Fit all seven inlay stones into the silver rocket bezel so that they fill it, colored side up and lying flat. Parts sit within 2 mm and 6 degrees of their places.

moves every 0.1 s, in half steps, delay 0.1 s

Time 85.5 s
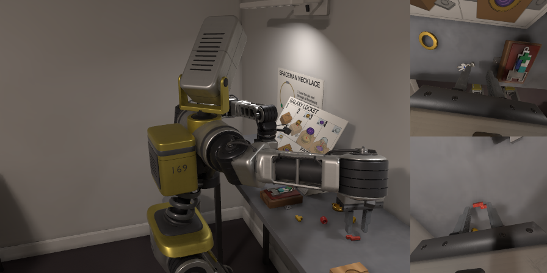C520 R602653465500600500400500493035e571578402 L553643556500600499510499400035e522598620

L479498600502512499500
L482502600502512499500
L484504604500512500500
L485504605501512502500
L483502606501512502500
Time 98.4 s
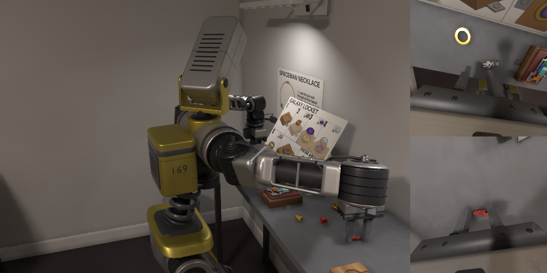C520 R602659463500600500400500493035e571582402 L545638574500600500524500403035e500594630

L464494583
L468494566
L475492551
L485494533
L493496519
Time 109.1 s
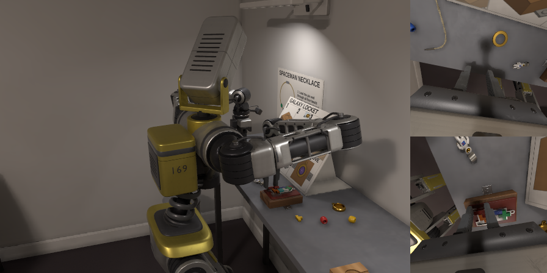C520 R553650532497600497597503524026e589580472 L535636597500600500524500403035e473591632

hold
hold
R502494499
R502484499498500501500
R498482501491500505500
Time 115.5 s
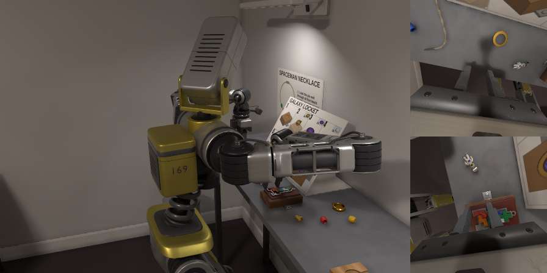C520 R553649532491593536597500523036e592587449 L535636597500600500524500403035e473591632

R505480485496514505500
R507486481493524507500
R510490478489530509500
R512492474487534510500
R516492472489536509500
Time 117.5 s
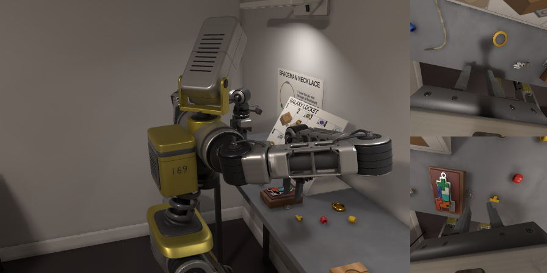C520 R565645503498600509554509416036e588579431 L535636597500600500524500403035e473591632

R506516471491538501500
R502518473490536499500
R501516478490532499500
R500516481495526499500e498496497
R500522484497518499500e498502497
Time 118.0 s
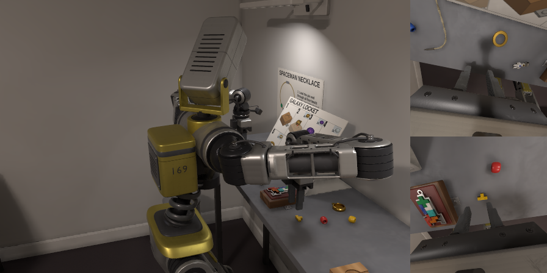C520 R566649497500600502524502403036e587581428 L535636597500600500524500403035e473591632

R498520489497510499500
R500516496
R501508497
hold
R500500500
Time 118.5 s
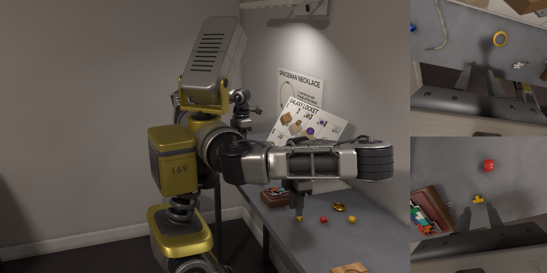C520 R566653494500600500518500402036e587582428 L535636597500600500524500403035e473591632

hold
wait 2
R502512499
R502524499
R502528499
R501524502
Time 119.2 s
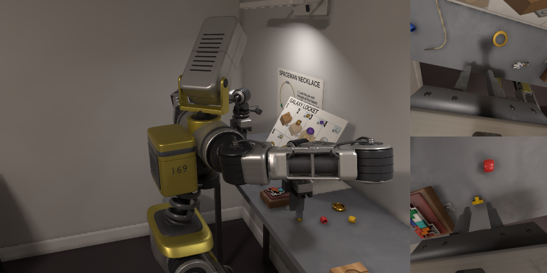C520 R566657494500600500518500402036e588584428 L535636597500600500524500403035e473591632

R500516500
R500510500
hold
hold
hold
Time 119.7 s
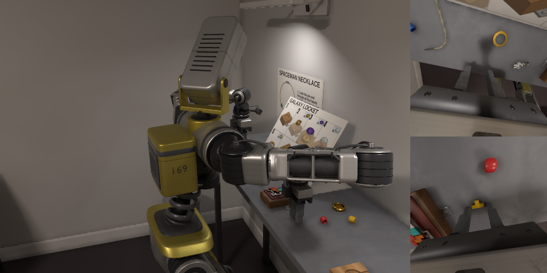C520 R566660494500600500518500402036e588585428 L535636597500600500524500403035e473591632

hold
hold
R500500500500500500481
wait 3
R500494500
R501484502
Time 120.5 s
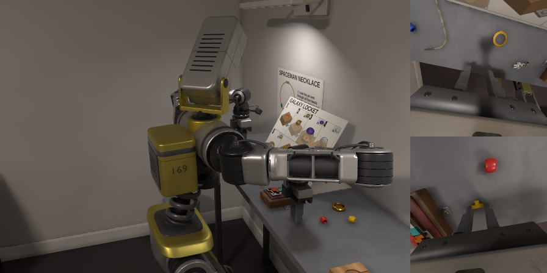C520 R566659494500600500518500402025e588585428 L535636597500600500524500403035e473591632

R501472502
R502462499
R502462499
R500470500
R500482500
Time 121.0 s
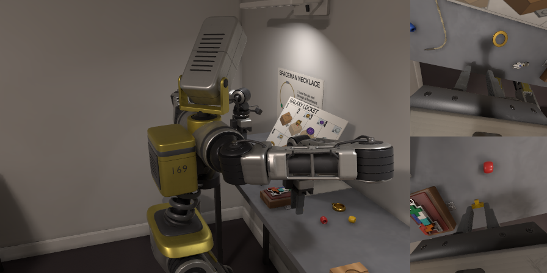C520 R567652495500600500518500402025e587582427 L535636597500600500524500403035e473591632

hold
hold
hold
R498498501500496500500
R497494502500490500500
R495490503501482502500
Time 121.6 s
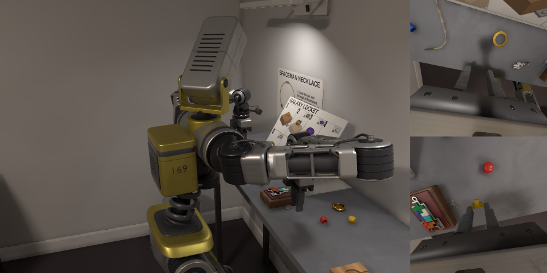C520 R567650495500600500520500402025e587580427 L535636597500600500524500403035e473591632

R494486506501476502500
R495484510501470502500
R493486516501464502500e503484517
R491488520501462502500e505486520
R489488521502462503500
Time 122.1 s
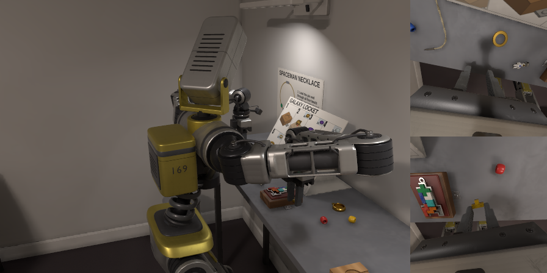C520 R565646497498600501545501411025e587578429 L535636597500600500524500403035e473591632

R490490522504462502500
R492492521503462501500
R491494520503460501500
R491494520504460502500
R491496520504462502500
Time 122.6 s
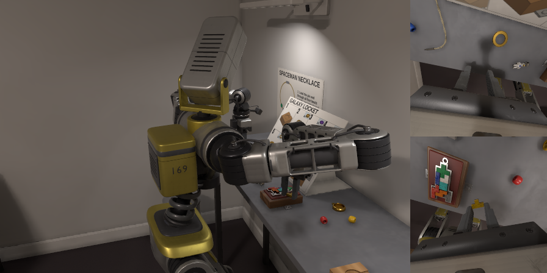C520 R562644503496600502574504433025e589578434 L535636597500600500524500403035e473591632

R489496521503462501500
R489498523503462501500
R490502522503462501500
R490504522504462502500
R490504522504462502500
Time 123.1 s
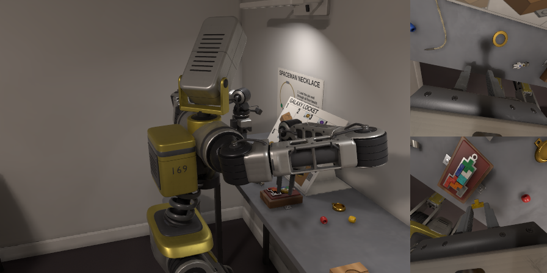C520 R560644509494600503593506463025e590579440 L535636597500600500524500403035e473591632

R489504521504462500500e503500524
R489504521504462500500
R489504521505462501500
R490506522505462501500
R493508519504464500500
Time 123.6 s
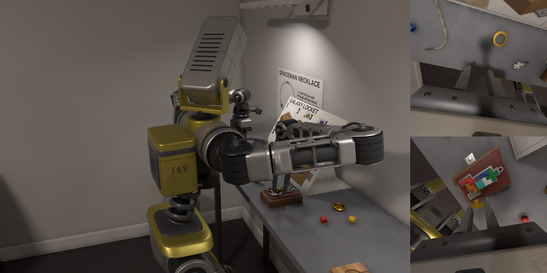C520 R557645514492600505600508497025e591580446 L535636597500600500524500403035e473591632

R496508516503466501500
R497508511503474501500
R497510507503480501500
R498508504502488499500
R501504502500494500500
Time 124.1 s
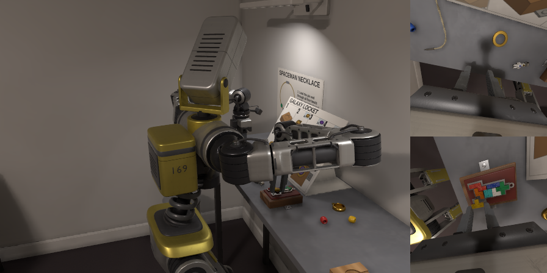C520 R556647518490599505597508523025e592583450 L535636597500600500524500403035e473591632

hold
hold
hold
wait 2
R500504500
R500506500
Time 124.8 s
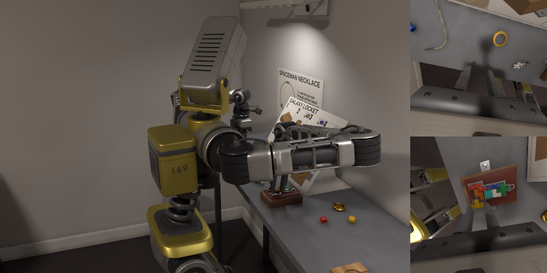C520 R556647518490599505597508524025e592583450 L535636597500600500524500403035e473591632

R500508500
R498508501
R498506504
R499504505
R499502505
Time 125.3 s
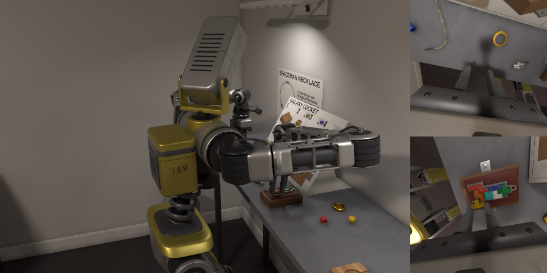C520 R556649518490599505597508524025e592584451 L535636597500600500524500403035e473591632

R499502505
R500502504
R501504502
R501504502
R501504502
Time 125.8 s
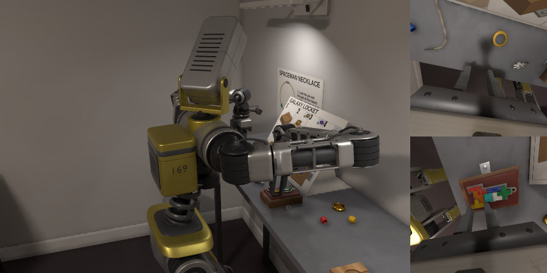C520 R556650519490599504597508524025e592585452 L535636597500600500524500403035e473591632

R500502500
R502502499
R502502496
hold
R503502498
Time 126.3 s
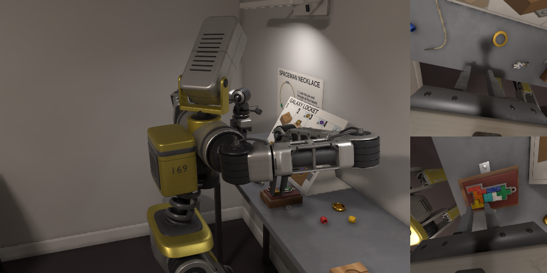C520 R556650519490599505597508524025e592585451 L535636597500600500524500403035e473591632

R504502500499500498500
R505502501
R505502504499500498500
R504502502499500494500
R502502503495500489500
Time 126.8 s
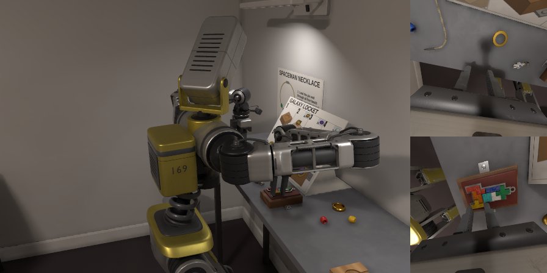C520 R557650519491600504597508524025e592585452 L535636597500600500524500403035e473591632

R502502503494500487500
R501502502495500489500
R501502502498500492500
hold
hold
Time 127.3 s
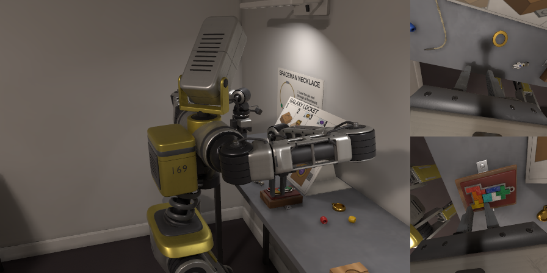C520 R556651519500600500597500524025e592582457 L535636597500600500524500403035e473591632

R501500502500500500517
hold
hold
hold
hold
R498490501
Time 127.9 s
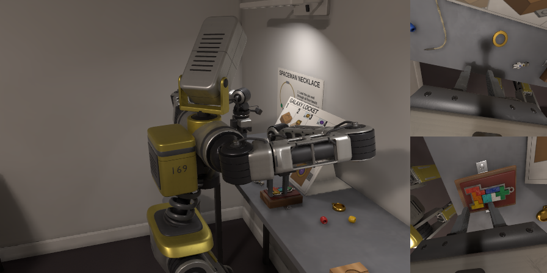C520 R557651519500600500597500524042e592582457 L535636597500600500524500403035e473591632

R502478499
R515464482
R530458461e497472438
R549458438e491474409
R558464422
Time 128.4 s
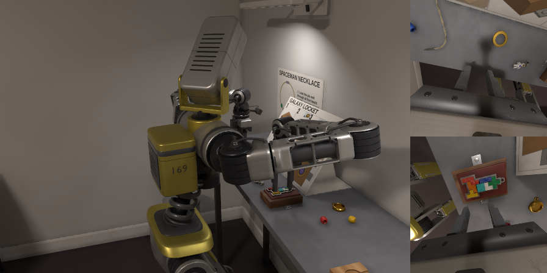C520 R563642511500600500597500524042e591577446 L535636597500600500524500403035e473591632

R559472420
R553478425
R545482440
R536486455
R522492475
